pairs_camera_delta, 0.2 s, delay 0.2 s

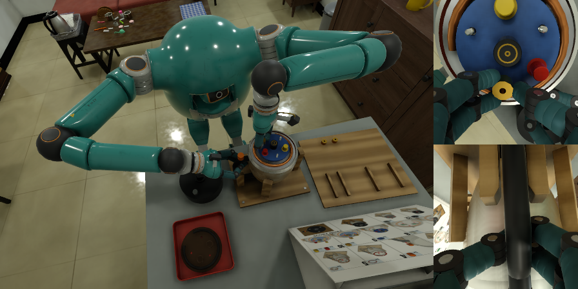R 82 70 717, 88 11 46, -18 -82 54, 0, tips 0 4 140, 12 8 144, -12 5 143. L 133 -13 659, 11 52 84, -38 81 -45, 8, tips 0 14 145, 12 -13 147, -12 -11 146. Base. Camera 784, -11 -53 -84

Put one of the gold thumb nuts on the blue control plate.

R: position x=-5 y=+0 z=-2 rotation rx=-0.1 ry=+0.0 rz=+0.0 thumb thumb_x=+0 thumb_y=+25 thumb_z=-19 index index_x=+0 index_y=-22 index_z=-12 middle middle_x=+0 middle_y=-23 middle_z=-13 | L: position x=-1 y=+1 z=+1 rotation rx=+0.9 ry=+3.6 rz=+5.3 grip=-8 thumb thumb_x=+0 thumb_y=-7 thumb_z=-3 index index_x=+0 index_y=+8 index_z=-3 middle middle_x=+0 middle_y=+2 middle_z=-1 | base forward=+0 left=+0 turn_left=+0.0
